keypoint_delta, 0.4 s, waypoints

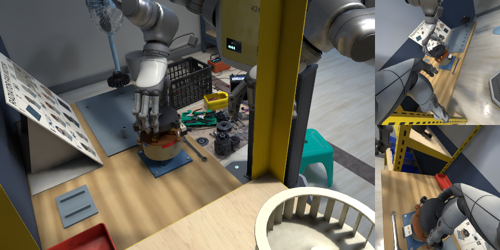R -105 413 655, -1 100 1, -29 0 -96, 97, tips 9 -7 134, 25 105 135, 6 108 135, -11 106 131. L 138 365 566, 0 100 0, 99 0 -15, 104, tips 9 10 133, 26 -112 134, 7 -112 135, -11 -43 71. Base. Camera 553, -5 56 82, 100 8 0

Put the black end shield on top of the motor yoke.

R499505503497501485507500512t500531503i498485502m501489500r501497501 L500500500496500501505500500t500499501i500500500m500499500r500500500 B500500500
